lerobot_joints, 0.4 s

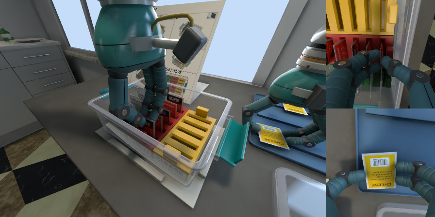R joints 91 54 -96 105 -91 66 -11, 430 -161 8, 0 0 -100, -18 -98 0, 42, tips 0 -30 129, 12 29 130, -12 29 130. L joints 84 51 -74 124 -95 86 -112, 341 98 79, 2 0 -100, -93 37 -2, 0, tips 0 9 145, 12 -8 146, -12 -6 146. Torso joints 487. Base. Head 15 35. Camera 193 23 210, 79 21 -58, 26 -97 0
{"right_j1.pos": 90.6, "right_j2.pos": 54.5, "right_j3.pos": -96.3, "right_j4.pos": 104.6, "right_j5.pos": -90.9, "right_j6.pos": 65.8, "right_j7.pos": -11.2, "right_grip.pos": 33, "right_thumb_x.pos": 0.0, "right_thumb_y.pos": -30.4, "right_thumb_z.pos": 129.3, "right_index_x.pos": 11.5, "right_index_y.pos": 28.8, "right_index_z.pos": 130.2, "right_middle_x.pos": -11.5, "right_middle_y.pos": 28.9, "right_middle_z.pos": 130.2, "left_j1.pos": 83.7, "left_j2.pos": 51.3, "left_j3.pos": -74.2, "left_j4.pos": 124.2, "left_j5.pos": -95.5, "left_j6.pos": 85.7, "left_j7.pos": -111.6, "left_grip.pos": 0, "left_thumb_x.pos": 0.0, "left_thumb_y.pos": 9.1, "left_thumb_z.pos": 145.2, "left_index_x.pos": 11.5, "left_index_y.pos": -7.8, "left_index_z.pos": 146.3, "left_middle_x.pos": -11.5, "left_middle_y.pos": -6.0, "left_middle_z.pos": 146.2, "t1.pos": 486.8, "forward.pos": 0.0, "left.pos": 0.0, "turn_left.pos": 0.0, "pan.pos": 15.1, "tilt.pos": 35.4}

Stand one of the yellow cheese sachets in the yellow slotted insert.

{"right_j1.pos": 90.5, "right_j2.pos": 54.5, "right_j3.pos": -96.3, "right_j4.pos": 104.6, "right_j5.pos": -91.0, "right_j6.pos": 65.6, "right_j7.pos": -11.1, "right_grip.pos": 21, "right_thumb_x.pos": 0.0, "right_thumb_y.pos": -25.7, "right_thumb_z.pos": 128.4, "right_index_x.pos": 11.5, "right_index_y.pos": 26.4, "right_index_z.pos": 129.4, "right_middle_x.pos": -11.5, "right_middle_y.pos": 26.5, "right_middle_z.pos": 129.4, "left_j1.pos": 83.8, "left_j2.pos": 51.3, "left_j3.pos": -74.2, "left_j4.pos": 124.3, "left_j5.pos": -95.6, "left_j6.pos": 85.7, "left_j7.pos": -111.5, "left_grip.pos": 5, "left_thumb_x.pos": 0.0, "left_thumb_y.pos": 12.6, "left_thumb_z.pos": 145.3, "left_index_x.pos": 11.5, "left_index_y.pos": -11.4, "left_index_z.pos": 146.4, "left_middle_x.pos": -11.5, "left_middle_y.pos": -9.7, "left_middle_z.pos": 146.4, "t1.pos": 486.6, "forward.pos": 0.0, "left.pos": 0.0, "turn_left.pos": 0.0, "pan.pos": 15.2, "tilt.pos": 35.3}
